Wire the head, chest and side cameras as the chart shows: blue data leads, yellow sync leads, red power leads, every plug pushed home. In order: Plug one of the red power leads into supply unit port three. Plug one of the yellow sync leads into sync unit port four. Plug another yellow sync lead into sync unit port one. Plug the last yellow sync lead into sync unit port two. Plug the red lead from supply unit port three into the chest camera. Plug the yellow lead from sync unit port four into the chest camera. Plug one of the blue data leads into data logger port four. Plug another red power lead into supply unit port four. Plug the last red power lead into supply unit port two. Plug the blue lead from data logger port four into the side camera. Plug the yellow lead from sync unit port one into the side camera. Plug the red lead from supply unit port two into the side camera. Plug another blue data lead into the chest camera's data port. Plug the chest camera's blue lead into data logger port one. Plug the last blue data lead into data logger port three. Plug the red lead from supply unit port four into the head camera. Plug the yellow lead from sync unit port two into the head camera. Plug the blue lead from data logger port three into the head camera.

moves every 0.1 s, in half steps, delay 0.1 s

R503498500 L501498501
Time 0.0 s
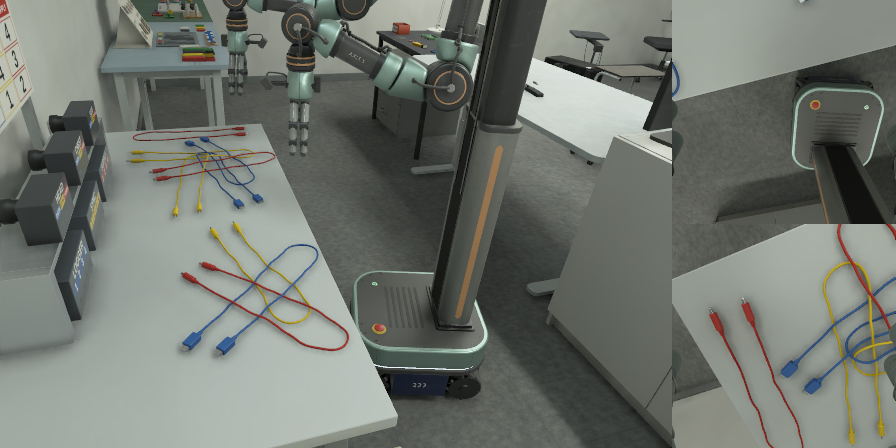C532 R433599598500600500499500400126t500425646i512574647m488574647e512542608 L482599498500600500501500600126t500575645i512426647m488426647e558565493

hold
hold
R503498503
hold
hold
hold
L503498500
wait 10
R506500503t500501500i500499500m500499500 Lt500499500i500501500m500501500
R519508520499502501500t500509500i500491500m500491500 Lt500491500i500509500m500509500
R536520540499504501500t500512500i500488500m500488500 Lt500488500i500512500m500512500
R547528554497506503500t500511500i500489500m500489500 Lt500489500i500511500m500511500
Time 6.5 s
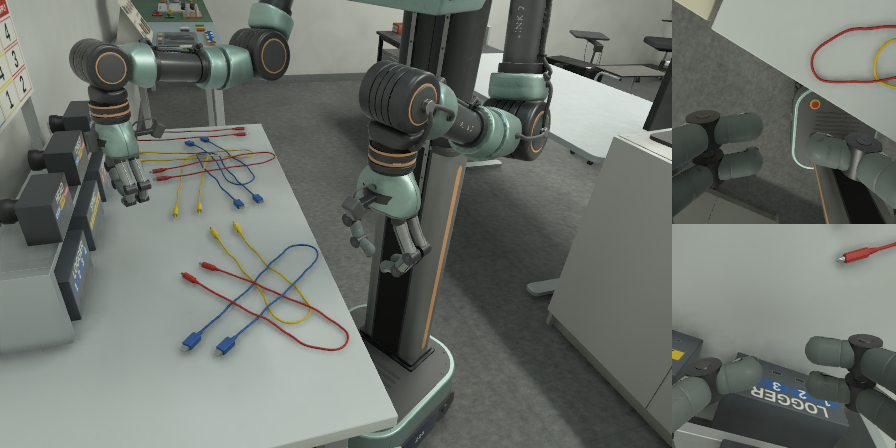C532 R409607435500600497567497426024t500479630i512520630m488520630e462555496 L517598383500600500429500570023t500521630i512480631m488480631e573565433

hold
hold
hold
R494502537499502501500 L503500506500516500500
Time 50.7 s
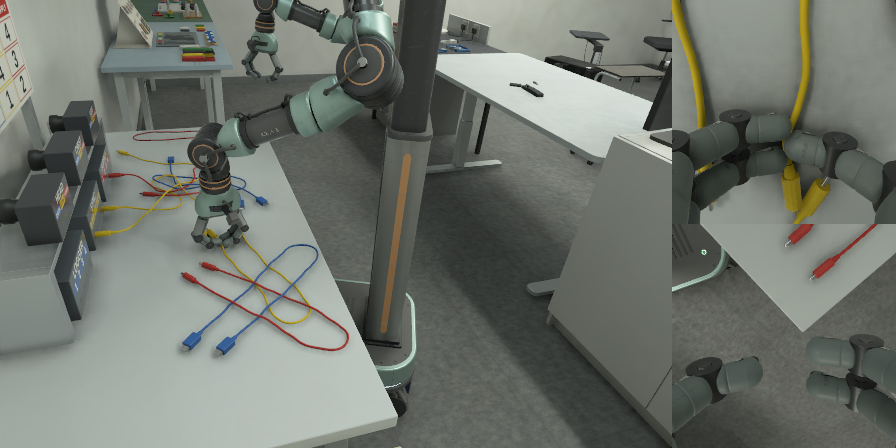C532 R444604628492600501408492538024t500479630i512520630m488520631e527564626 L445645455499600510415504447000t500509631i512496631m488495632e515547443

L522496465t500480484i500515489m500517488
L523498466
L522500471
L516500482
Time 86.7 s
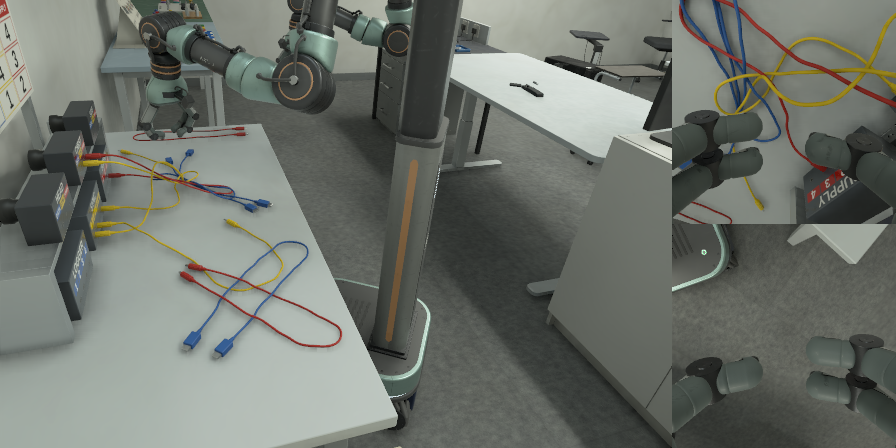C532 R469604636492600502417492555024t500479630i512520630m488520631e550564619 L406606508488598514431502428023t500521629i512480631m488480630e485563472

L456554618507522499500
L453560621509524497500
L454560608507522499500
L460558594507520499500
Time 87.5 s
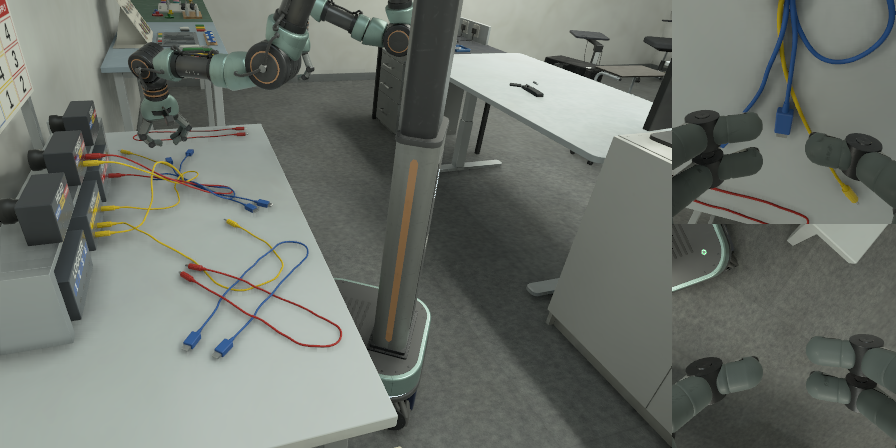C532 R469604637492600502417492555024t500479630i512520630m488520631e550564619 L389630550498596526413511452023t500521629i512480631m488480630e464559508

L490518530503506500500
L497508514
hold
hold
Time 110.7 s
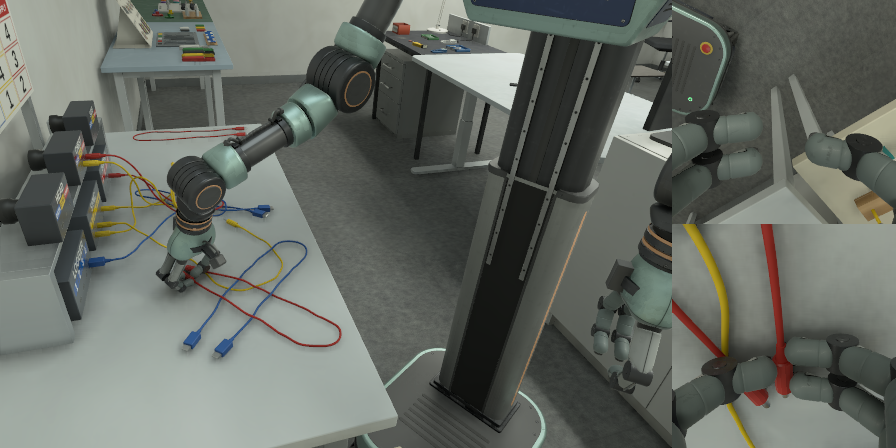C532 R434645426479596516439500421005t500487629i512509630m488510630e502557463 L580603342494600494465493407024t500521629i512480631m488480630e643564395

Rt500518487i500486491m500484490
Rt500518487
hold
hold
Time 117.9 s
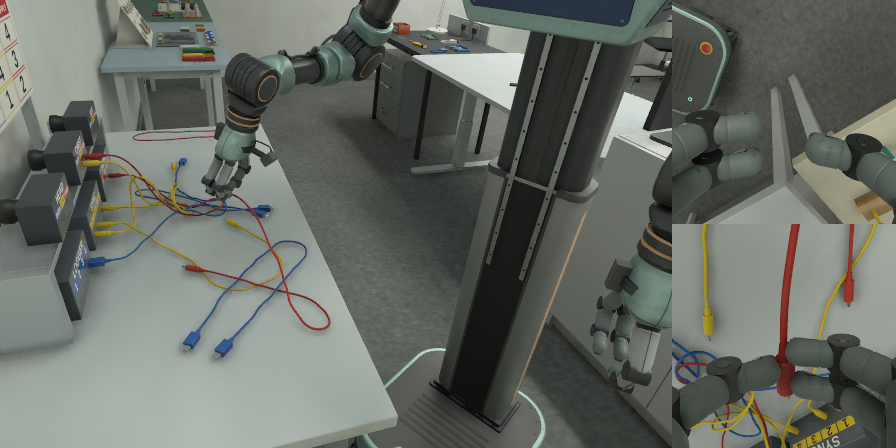C532 R448612453472596502460490409004t500489630i512509630m488511632e511555516 L580603343494600494465493407024t500521629i512480631m488480630e642564395

B500472490
B501462487
B501452484
B500444482
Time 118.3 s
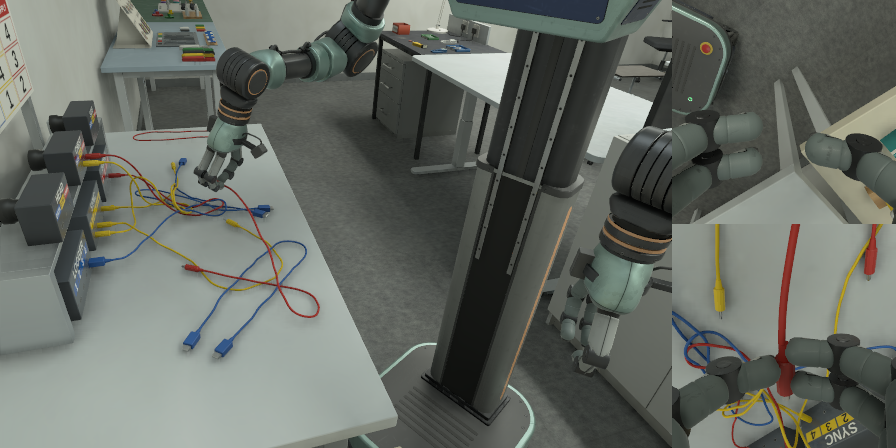C532 R439612465472596503457490410004t500489630i512509630m488511632e503555529 L568603351493600495462493408024t500521629i512480631m488480630e629564404

B500438480
B500435478
B500431476
B500429476
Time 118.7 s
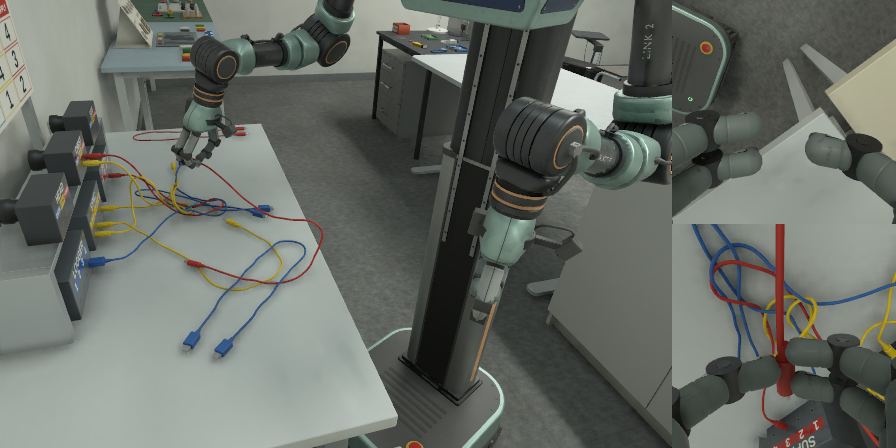C532 R421612494472596505452490413004t500489630i512509630m488511632e489555554 L542603372493600495457493410024t500521629i512480631m488480630e607564420

B500429476
B500433477
B500435478
B500440480
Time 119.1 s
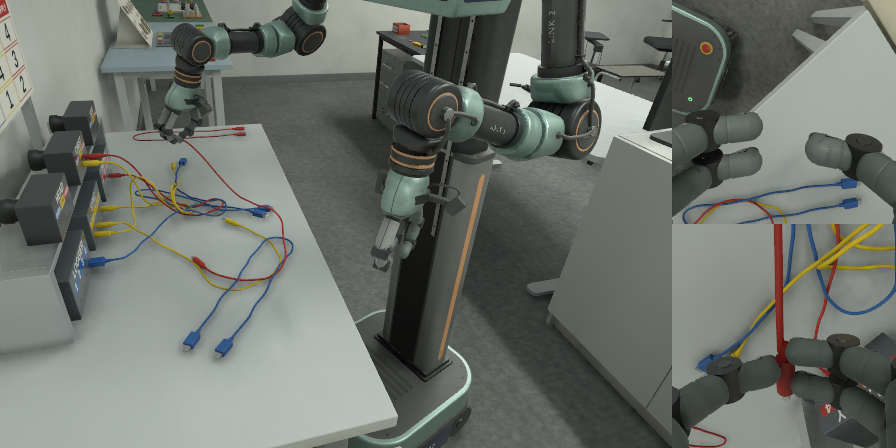C532 R403612526473596506446490416004t500489630i512509630m488511632e475555581 L516603396493600495451493413024t500521629i512480631m488480630e584564440

B500447483
B500455485
B500465488
B500475491
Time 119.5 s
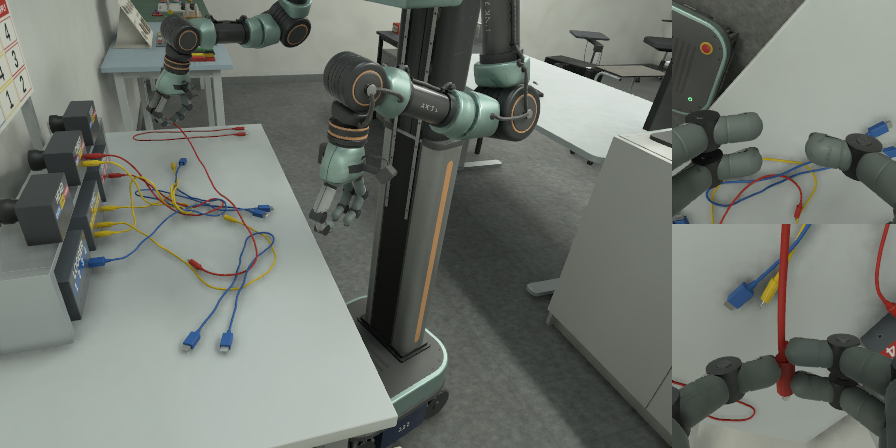C532 R391612552473596508442490419004t500489630i512509630m488511632e467555599 L497603417493600495446492416024t500521629i512480631m488480630e570564453

B501485495
hold
hold
hold
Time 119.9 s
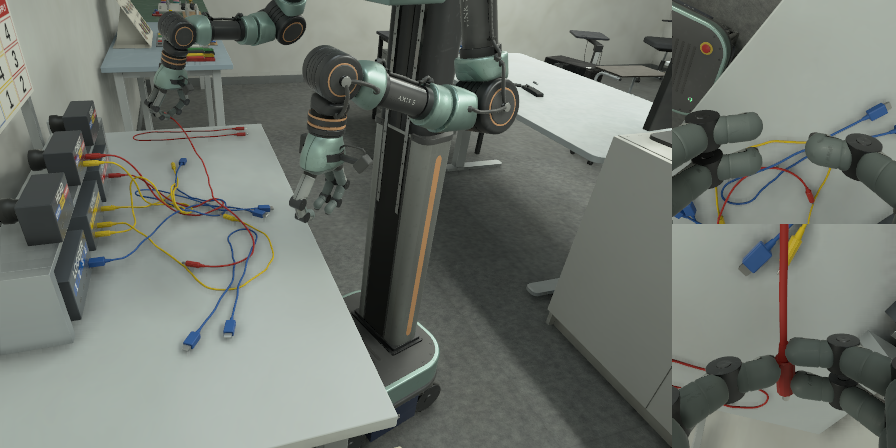C532 R389612556473596508441490420004t500489630i512509630m488511632e466555603 L494603420493600496445492417024t500521629i512480631m488480630e567564456

hold
hold
hold
hold
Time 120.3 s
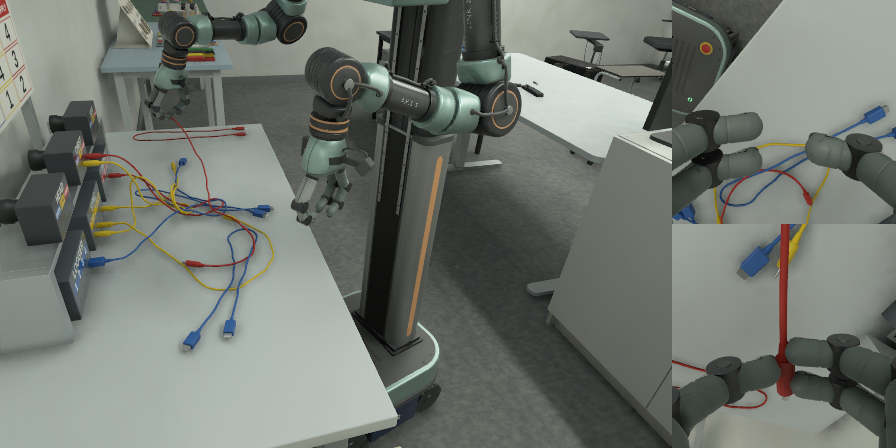C532 R389612556473596508441490420004t500489630i512509630m488511632e466555603 L494603419493600496445492417024t500521629i512480631m488480630e567564456

hold
hold
hold
hold
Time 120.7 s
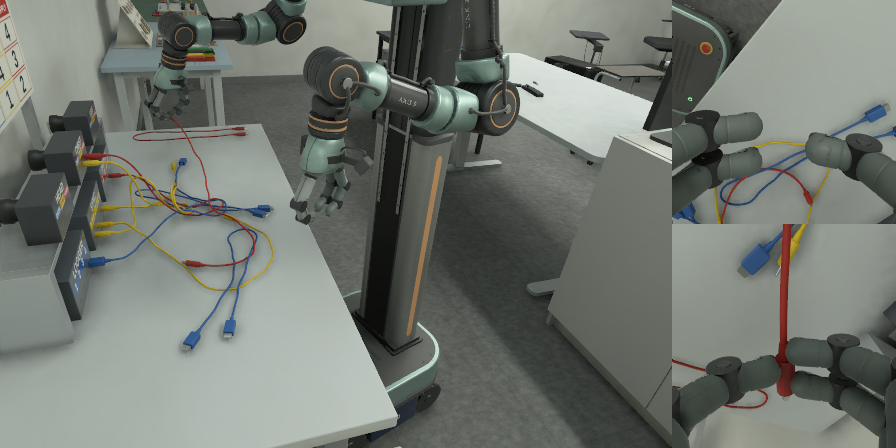C532 R389612555473596508441490420004t500489630i512509630m488511632e465555603 L494603419493600496445493417024t500521629i512480631m488480630e567564456

hold
hold
hold
hold
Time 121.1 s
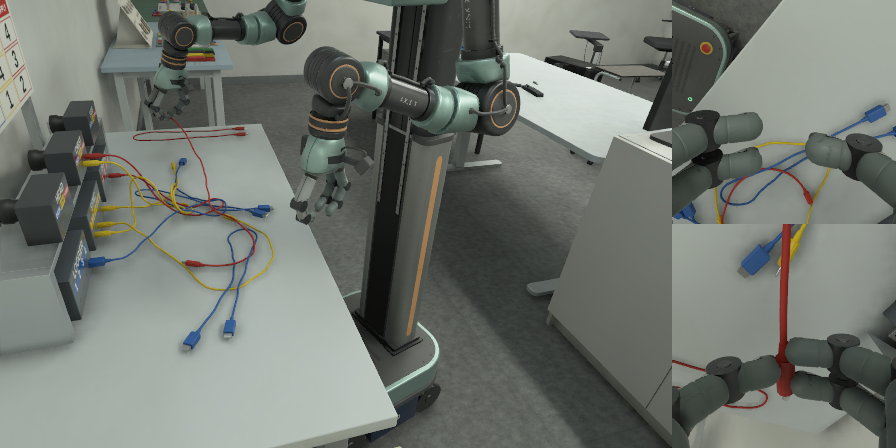C532 R389612556473596508441490420004t500489630i512509630m488511632e465555603 L494603419493600496445493417024t500521629i512480631m488480630e567564456

hold
R496504490497486500500
R489512480493472501500
R483520471490462501500
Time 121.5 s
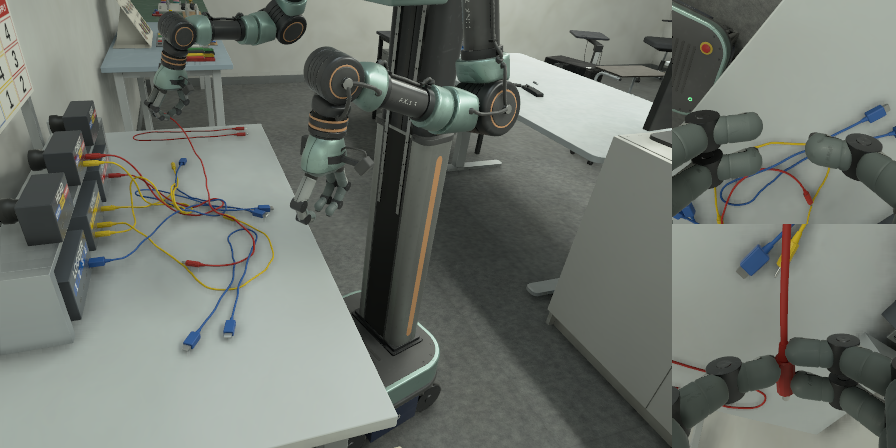C532 R389613554473596505446489416004t500489630i512509630m488511632e465555602 L494603419493600496445493417024t500521629i512480631m488480630e567564456

R481522466490458501500
R479520464490458501500
R481520463492458500500
R482520467493460498500
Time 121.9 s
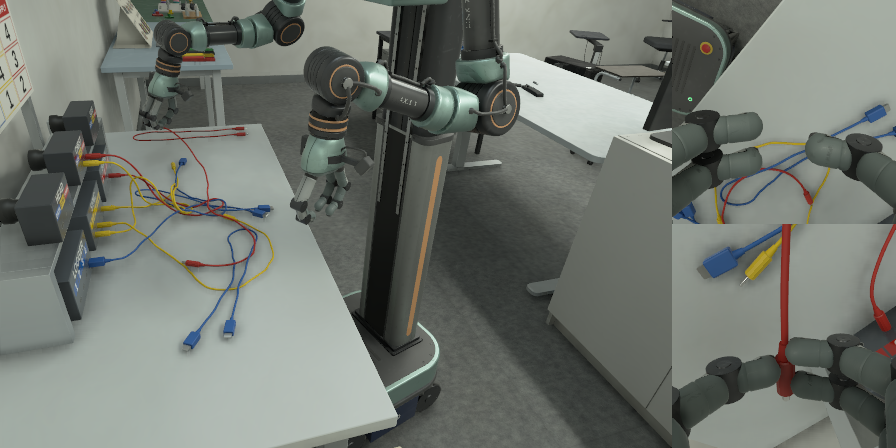C532 R384618545474596489477482404004t500489630i512509630m488511632e463557599 L494603419493600496445493417024t500521629i512480631m488480630e567564456

R483520471492462497500
R483522474493464498500
R485526476493464498500
R486530477496466499500
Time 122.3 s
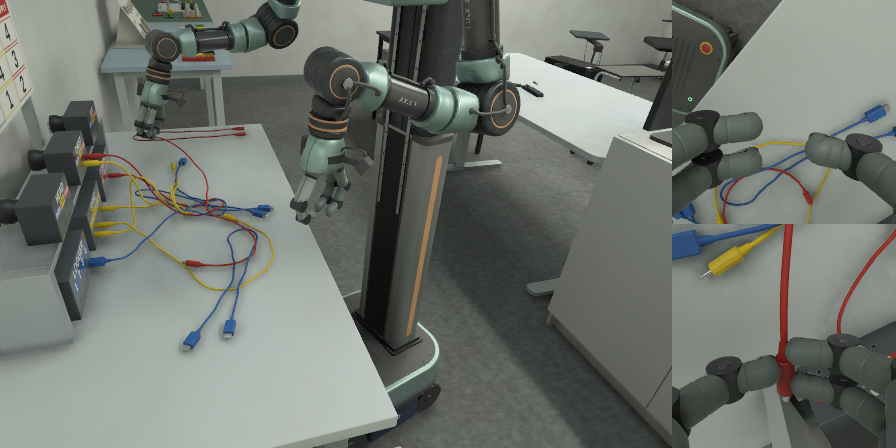C532 R380623540479595479500478402004t500489630i512509630m488511632e459558594 L494603419493600496445493417024t500521629i512480631m488480630e567564456

R485532481497468500500
R480536483497470500500
R478536486499474499500
R473534487500480500500
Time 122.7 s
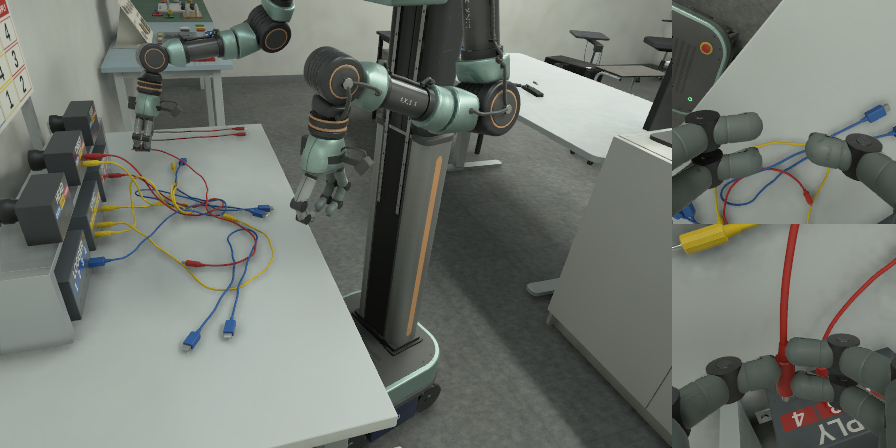C532 R376631536486595472523476406004t500489630i512509630m488511632e453559586 L494603419493600496445493417024t500521629i512480631m488480630e567564456

R472532488501488501500t500516489i500489493m500485491
R473528490501494501500t500517487i500487492m500483490
R472526488t500519486i500486491m500482489
R473520493
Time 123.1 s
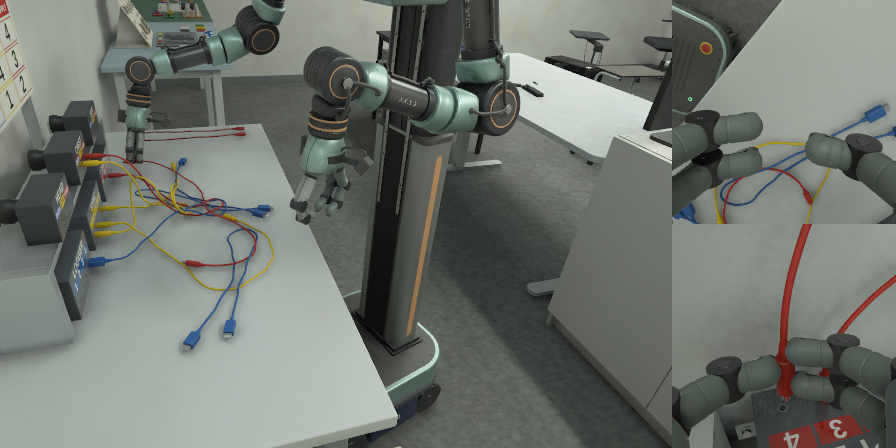C532 R370638533488595472529476407004t500489630i512509630m488511632e447558577 L494603419493600496445493417024t500521629i512480631m488480630e567564456

R476514495t500517487i500487492m500483490
R487506498
Rt500514490i500490494m500486492
hold
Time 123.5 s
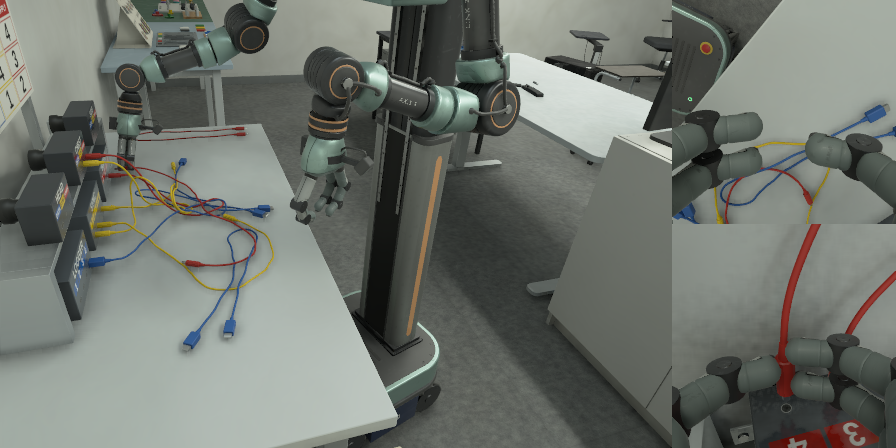C532 R366641532488595472529476407004t500489630i512509630m488511632e443556573 L494603419493600496445493417024t500521629i512480631m488480630e567564456

hold
hold
hold
R496498499
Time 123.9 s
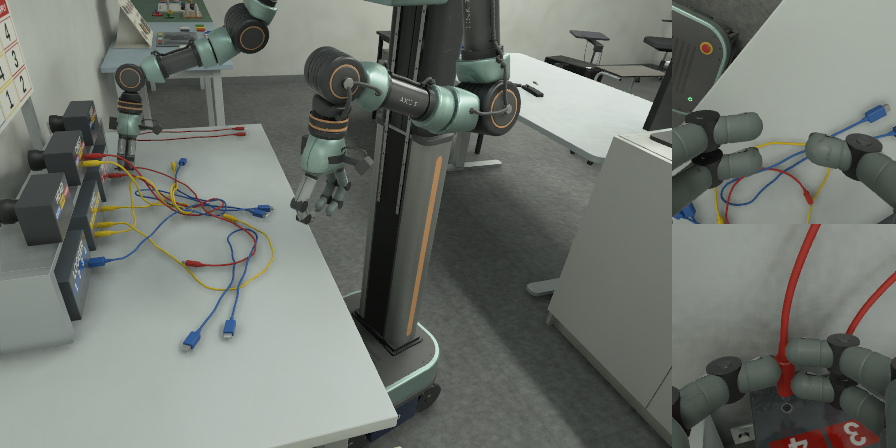C532 R366640532488595472529476407004t500489630i512509631m488511632e443556573 L494603419493600496445493417024t500521629i512480631m488480630e567564456

R492498497500498500500
R492496497
R493496498500500497500
R493496498
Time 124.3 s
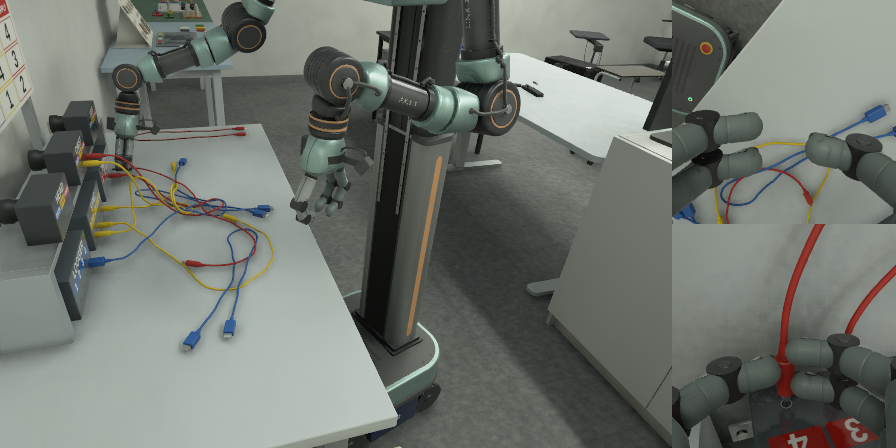C532 R364640532488595472530476407004t500489630i512509631m488511632e441555572 L494603419493600496445493417024t500521629i512480631m488480630e567564456

R494498497500500500500
R493496496
R492496497
R490496498t500516489i500488493m500485491
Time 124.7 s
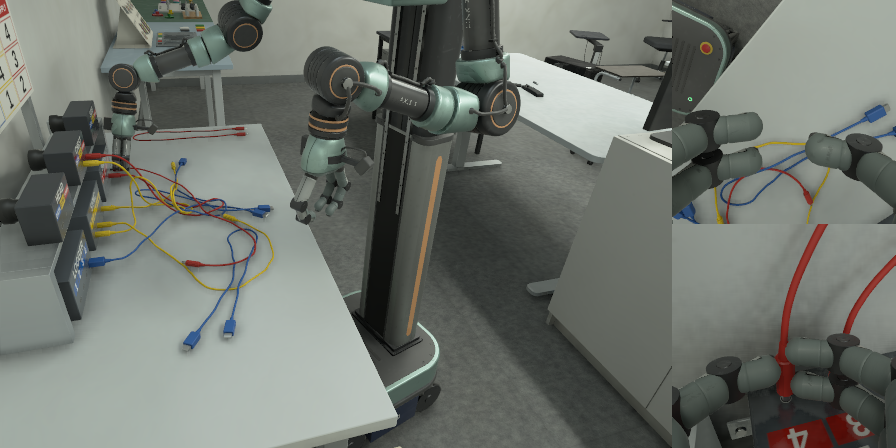C532 R363640531489595472529476407004t500489630i512509631m488511632e439554570 L494603419493600496445492417024t500521629i512480631m488480630e567564456

R489494497t500517487i500487492m500483490
R485494496t500519486i500486491m500482489
R483492494
R480492494
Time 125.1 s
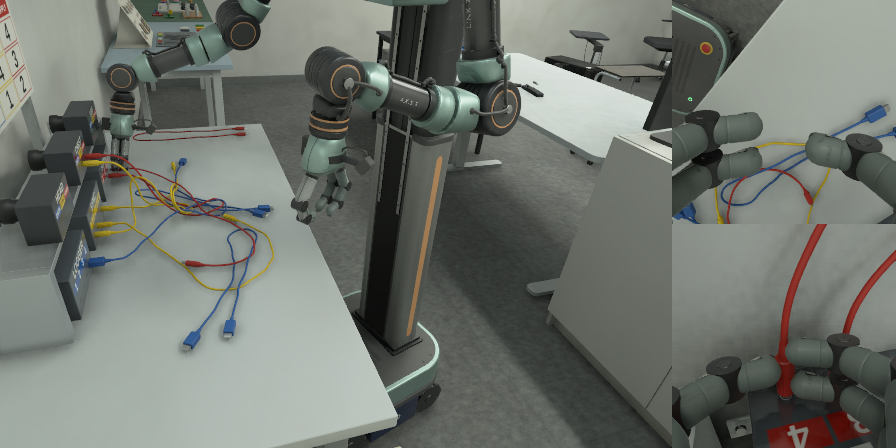C532 R362640531489595472529476407003t500489630i512509631m488511632e438553569 L494603419493600496445492417024t500521629i512480631m488480630e567564456

R480492494t500519485
R483492494
hold
hold
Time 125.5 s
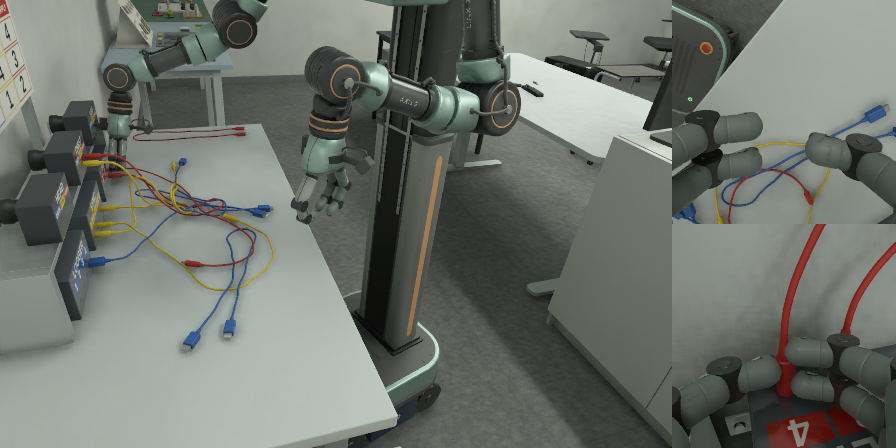C532 R361640531490596472529476407003t500489630i512509631m488511632e436553568 L494603419493600496445492417024t500521629i512480631m488480630e567564456

hold
R492492497t500517487i500488492m500484490
R499492499t500507493i500497496m500493495
R500492500t500494499i500507499m500505498
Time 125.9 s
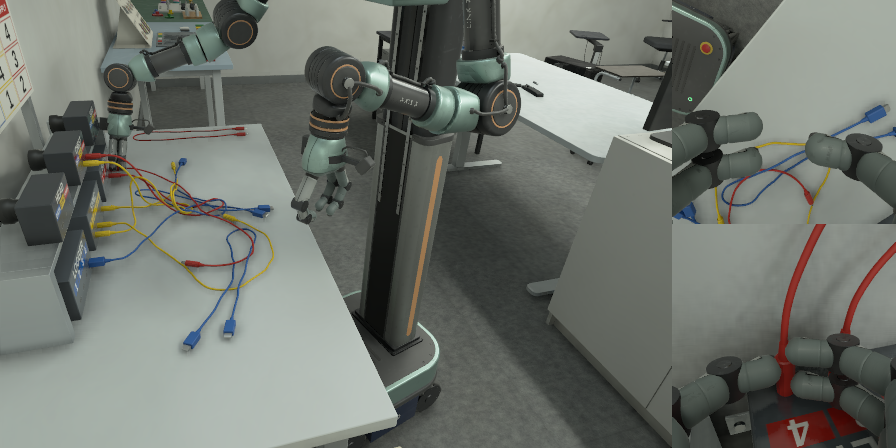C532 R361640531489595472529476407004t500489630i512509630m488511632e437553568 L494603419493600496445493417024t500521629i512480631m488480630e567564456

Rt500489501i500511500m500509499
Rt500488501i500512501m500510499
Rt500493500
Rt500498499i500503500m500502500
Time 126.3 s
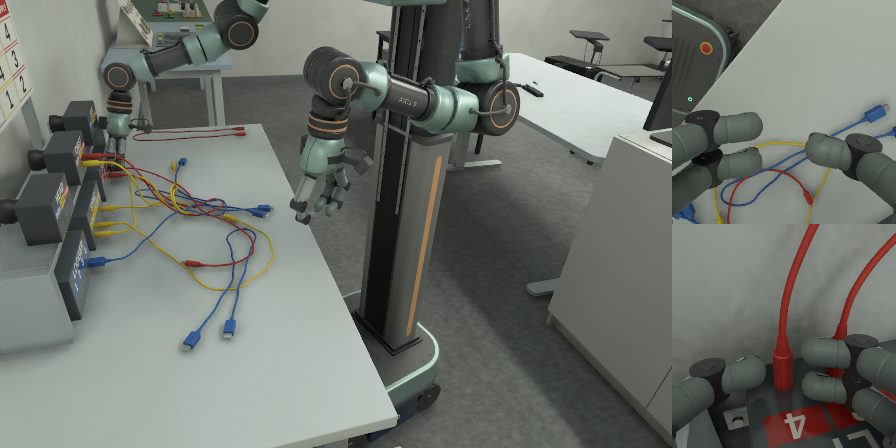C532 R361640530489595472530476407025t500478630i512521630m488520630e438553569 L494603419493600496445493417024t500521629i512480631m488480630e567564456

hold
Ri500499500
R503498503
R503498503
hold
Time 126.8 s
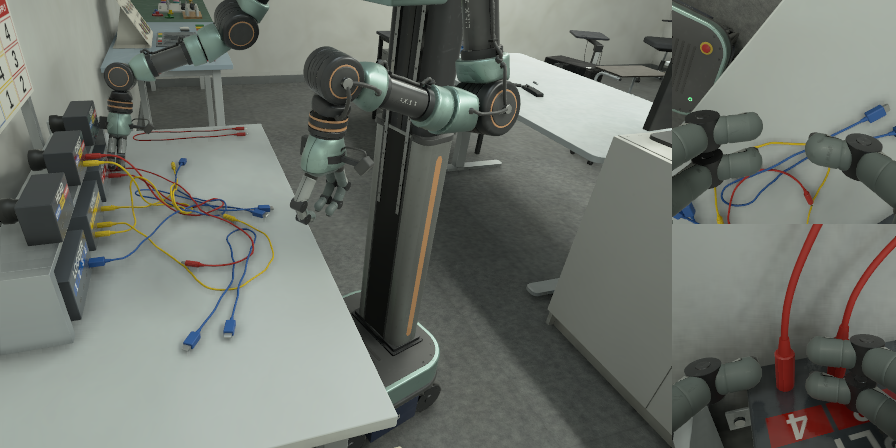C532 R361640531489595472530476407024t500479629i512520630m488520630e438554569 L494603419493600496445493417024t500521629i512480631m488480630e567564456

hold
R508488503
R517478506
R527468510500502500500
R532464510500506500500
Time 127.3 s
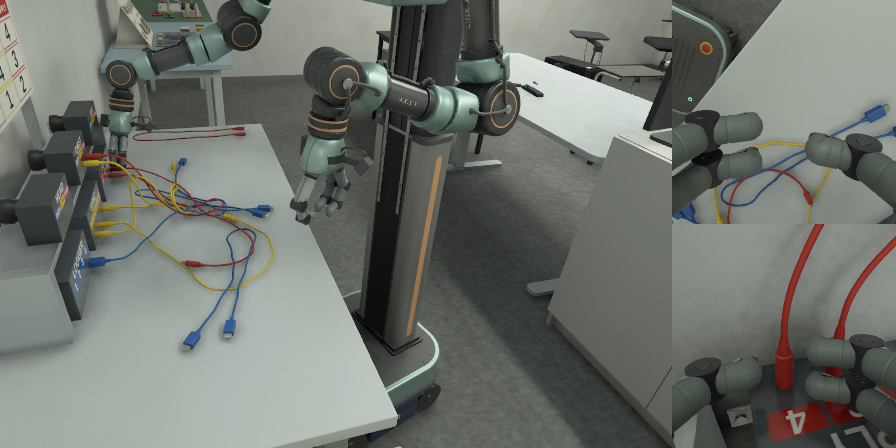C532 R364636532488595472529476407024t500479629i512520630m488520630e442556574 L494603419493600496445493417024t500521629i512480631m488480630e567564456

R535464519500516500500
R536468529500526500500
R538478536500538500500
R538488542501546501500
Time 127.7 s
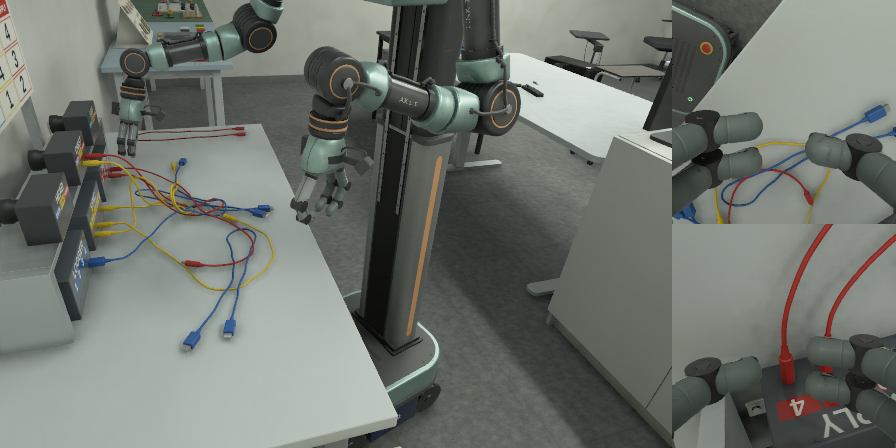C532 R370630536484595474516477404024t500479629i512520630m488520630e451558585 L494603419493600496445493417024t500521629i512480631m488480630e567564456

R537494544501550501500
R536492543501550501500
R536492540501552501500
R536494543503554500500
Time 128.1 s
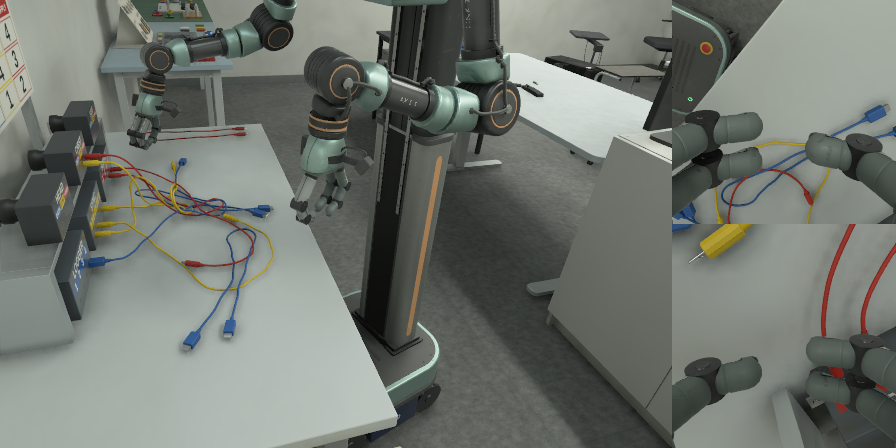C532 R377629545476595483481478404024t500479629i512520630m488520630e460558595 L494603419493600496445493417024t500521629i512480631m488480630e567564456

R536496543503554500500
R536498543503554500500
R535498544503554500500
R533496546501556499500
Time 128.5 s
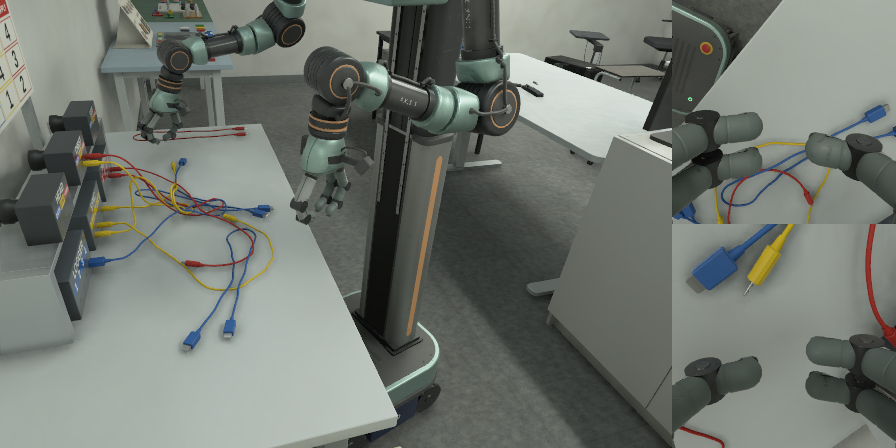C532 R385628555471596495446480418024t500479629i512520630m488520630e467556602 L494603419493600496445493417024t500521629i512480631m488480630e567564456

R536494549501560499500
R539496552503560500500
R540498553503560500500
R542500554501564499500
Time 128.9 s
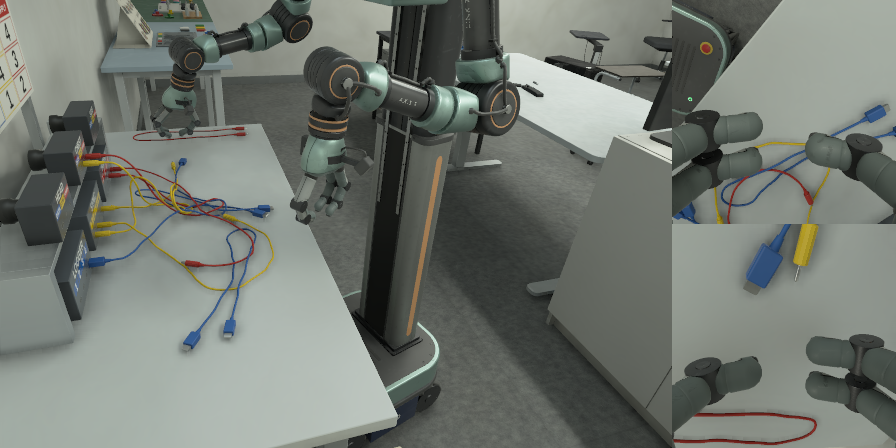C532 R392628565473596509417481448024t500479629i512520630m488520630e471554607 L494603419493600496445493417024t500521629i512480631m488480630e567564456

R542500554503566497500
R540500553503566497500
R540500553503566497500
R544502554501566499500
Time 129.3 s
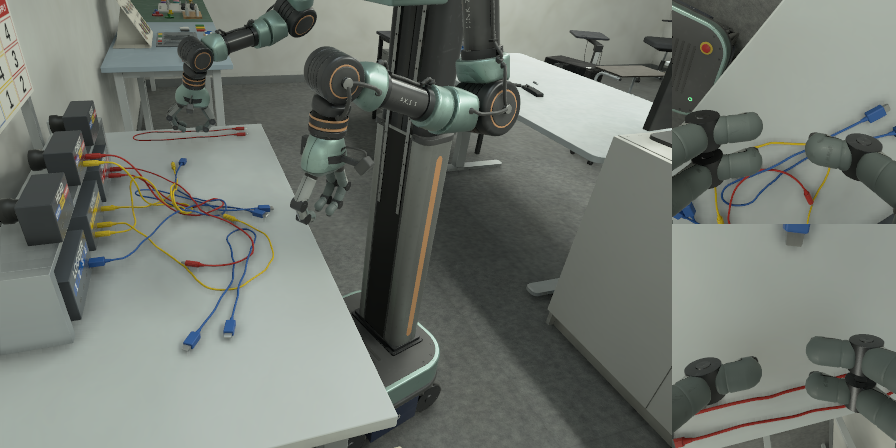C532 R400628577481596522402483492024t500479629i512520630m488520630e472550612 L494603419493600496445493417024t500521629i512480631m488480630e567564456

R544502554500568497500
R543500556500568497500
R542500557501570496500
R543502559501570496500
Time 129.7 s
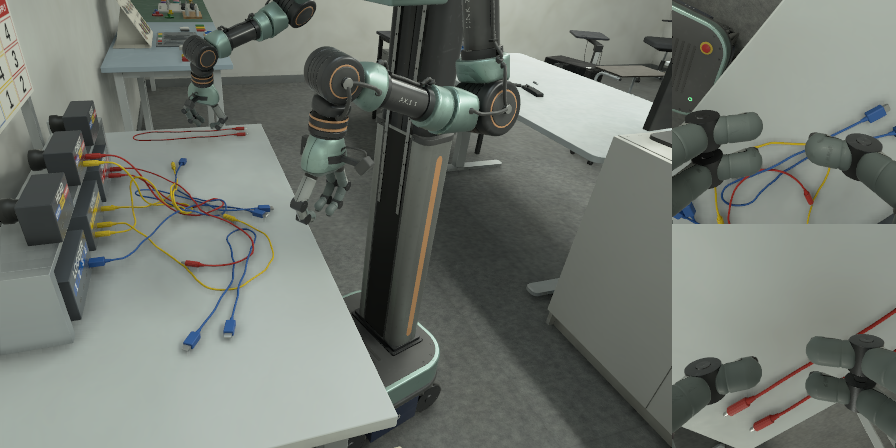C532 R410629589496596528409485539024t500479629i512520630m488520630e470543620 L494603419493600496445493417024t500521629i512480631m488480630e567564456

R543504559500570497500
R546506564500574497500
R546508564497576497500
R544508563497574497500
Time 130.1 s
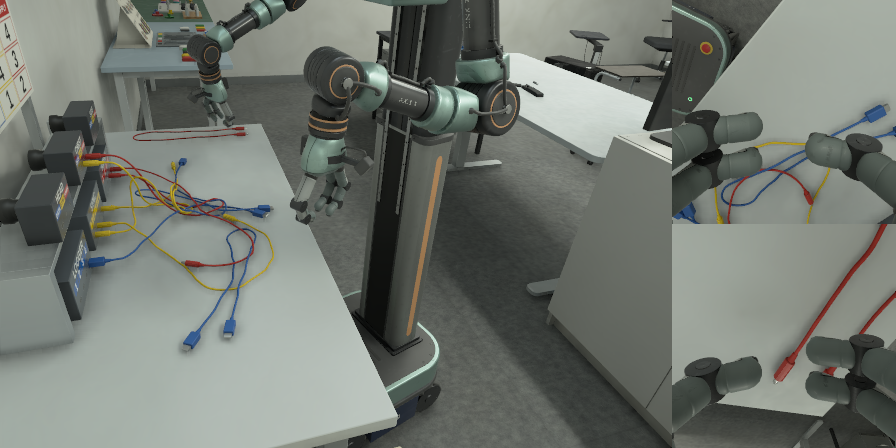C532 R419630602512596526440486579024t500479629i512520630m488520630e466532629 L494603419493600496445493417024t500521629i512480631m488480630e567564456

R537506550499562499500
R529506533499544499500
R520504517499524499500
R508500506
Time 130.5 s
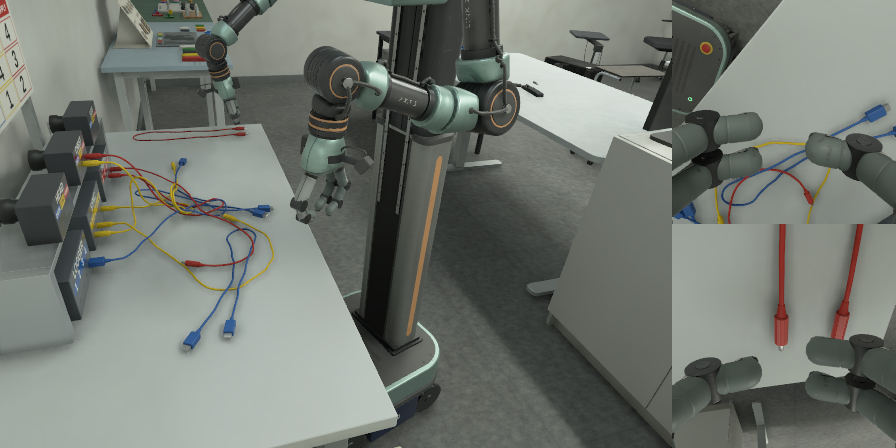C532 R426632611522596518476488596024t500479629i512520630m488520630e463523633 L494603419493600496445492417024t500521629i512480631m488480630e567564456

hold
R501498499500500500500
R500500500t500504500i500496500m500497500
R499518501t500502499i500498500m500499500
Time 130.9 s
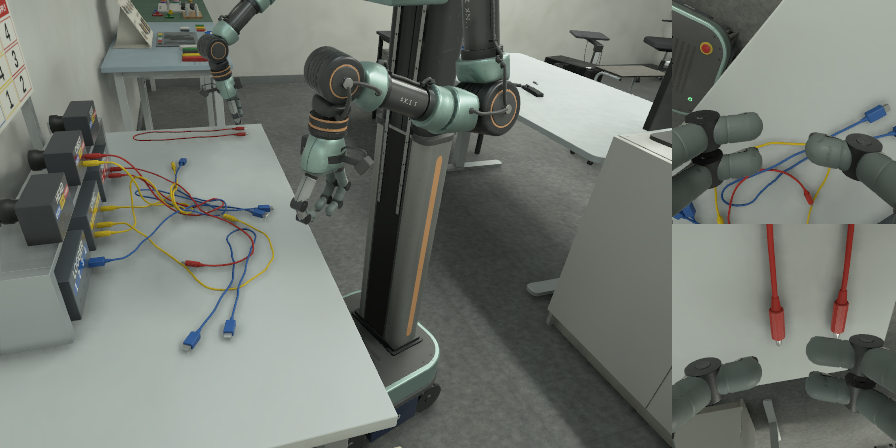C532 R426632611523596517477488597024t500479629i512520630m488520630e463523633 L494603419493600496445493417024t500521629i512480631m488480630e567564456

R497536503t500508497i500494498m500494498
R499546501t500501500i500499500m500499500
R499548501t500506498i500495498m500495498
R500544500t500498502i500500501m500500501
